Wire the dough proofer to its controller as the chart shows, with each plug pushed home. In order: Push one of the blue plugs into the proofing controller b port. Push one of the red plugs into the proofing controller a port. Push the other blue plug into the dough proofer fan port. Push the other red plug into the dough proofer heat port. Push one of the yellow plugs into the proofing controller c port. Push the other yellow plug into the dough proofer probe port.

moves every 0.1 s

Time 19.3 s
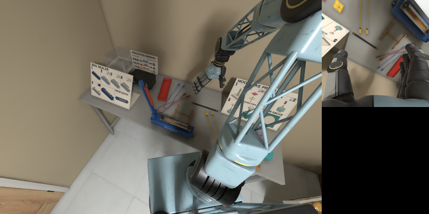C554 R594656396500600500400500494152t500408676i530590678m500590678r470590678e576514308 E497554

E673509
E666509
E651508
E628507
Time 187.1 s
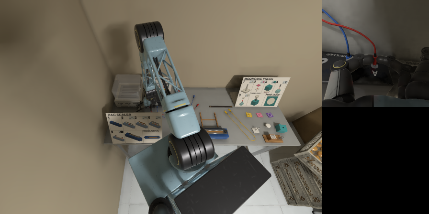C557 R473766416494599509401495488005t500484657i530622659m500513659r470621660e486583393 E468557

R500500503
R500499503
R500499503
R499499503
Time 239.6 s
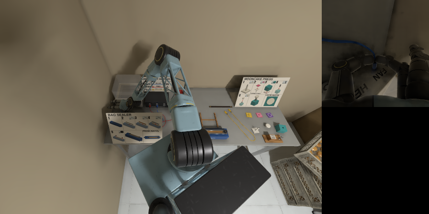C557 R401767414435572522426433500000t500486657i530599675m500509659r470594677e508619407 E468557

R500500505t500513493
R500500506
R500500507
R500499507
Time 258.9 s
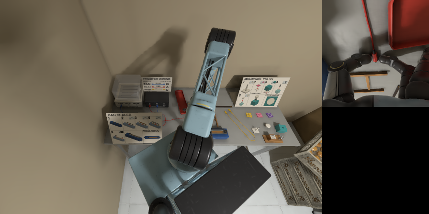C557 R576775397511599504506495600018t500478658i530625657m500520660r470624657e569591396 E468557

R501502500
R500502500
R500502500
R500502500
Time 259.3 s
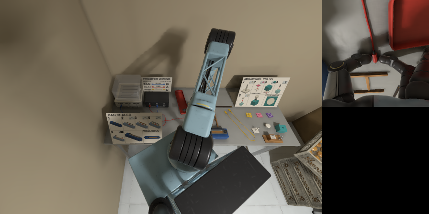C557 R576776397511599504506495600018t500478657i530625657m500520660r470624657e569591397 E468557

R500503500
R500500500t500500501
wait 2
R500500500
Rt500499501
hold
R499500500t500499501
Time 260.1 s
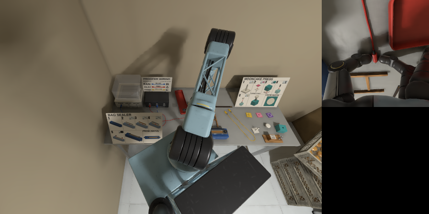C557 R576776397511599504506495600018t500478658i530625657m500520660r470624657e569591397 E468557

R498500500500501500500
R497500499500502501500
R496499499500502501500
R496499499500502501500
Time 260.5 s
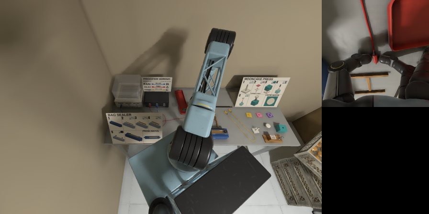C557 R575775397510599504508495600018t500478658i530625657m500520660r470624657e569591396 E468557

R496500500500502500500
R496500500500502500500
hold
Rt500500499
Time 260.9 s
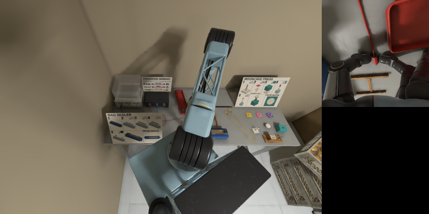C557 R574775397510599504510495599018t500478658i530625657m500520660r470624657e568591397 E468557

R500501500
hold
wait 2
Rt500502500m500498500
Rt500505500m500495500
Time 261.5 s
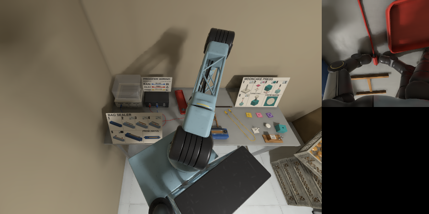C557 R574776397510599504510495599016t500479657i530625657m500519660r470624657e568591397 E468557

hold
Rt500504500m500495500
Rt500499500m500499500
Rt500500499i500497502m500497498r500498502
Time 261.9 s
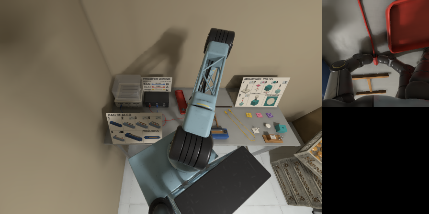C557 R574776397510599504510495599011t500481658i530624657m500515660r470624657e568591397 E468557

Rt500501499i500493506m500496498r500493506
Rt500503499i500493506m500496498r500493506
R500501500i500492506r500492506
Ri500492506r500492506
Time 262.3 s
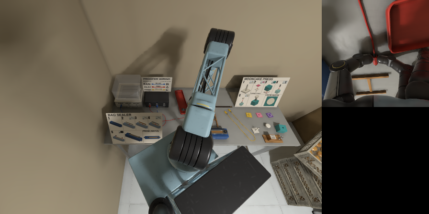C557 R574776397510599504510495599009t500482657i530616664m500514659r470616664e568591397 E468557

Ri500492506r500492506
Ri500492505r500492505
Ri500492505m500497499r500495503
R500501499
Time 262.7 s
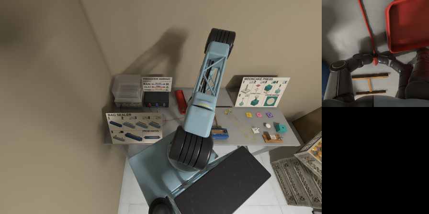C557 R574776397510599504511495599009t500482658i530613666m500514659r470607670e569591396 E468557

Ri500492505r500496502
hold
R500501499
Rt500503499i500492505r500497501
hold
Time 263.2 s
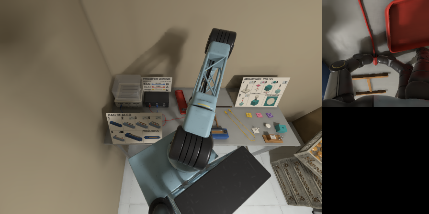C557 R574776397510599505510494599009t500482658i530612667m500514659r470604671e569591396 E468557

hold
hold
R500499499499500500500
R501497499498500500500
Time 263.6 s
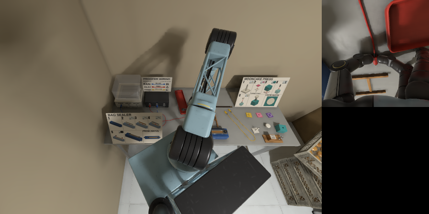C557 R574775397510599505510494599008t500483658i530611668m500514660r470603671e570591396 E468557

R502494498i500492505m500496499
R501491499
R501487499
R501485499
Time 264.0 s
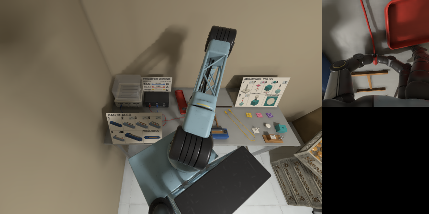C557 R575772397510599504510495599008t500483658i530603672m500514660r470603672e568587396 E468557

R501484499499498500500
R500485500500496500500
R500490501
hold
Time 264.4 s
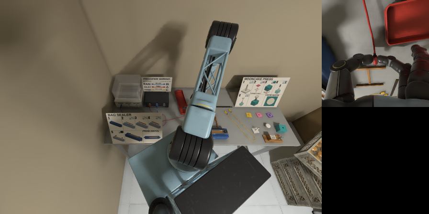C557 R575766397510599504507495600008t500483658i530603672m500514660r470603672e567582394 E468557

hold
hold
R498494500500496500500t500504498i500498501m500493497r500499501
R496489501500492500500t500505498i500496502m500492496r500496503
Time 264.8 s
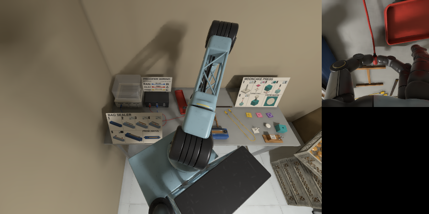C557 R575766397510599504505495600008t500483658i530603673m500514660r470602672e566581394 E468557

R495485503500490500500i500495503m500492496r500495503
R494486505500491500500t500505497i500495502r500494503
R494488504500492500500i500496502m500492496
R494490503500494500500i500497501r500497501
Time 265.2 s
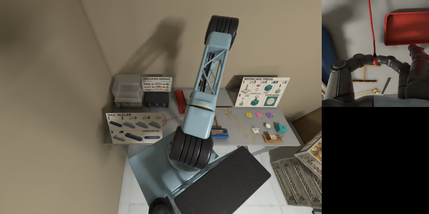C557 R572760398509599506492495600007t500483657i530597675m500513660r470597675e563576392 E468557

R495492502500495500500
R497495502
R498498501500498500500
hold
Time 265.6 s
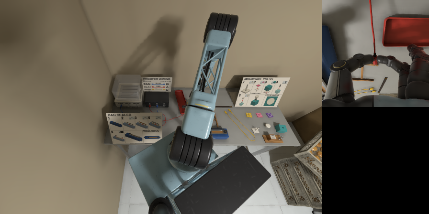C557 R571758399509599506487495599007t500483657i530595676m500513660r470595676e561574392 E468557

hold
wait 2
Rt500505498i500506497r500506497
hold
Ri500506497r500506497
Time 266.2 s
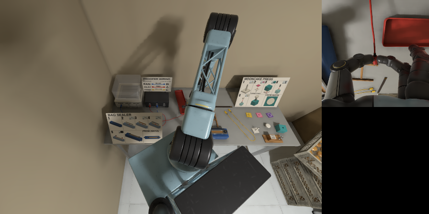C557 R571758399509599506487495599007t500483657i530599674m500513660r470599674e561574392 E468557

Ri500506497r500506497
Ri500506497r500506497
Ri500506497r500506497
Ri500506497r500506497
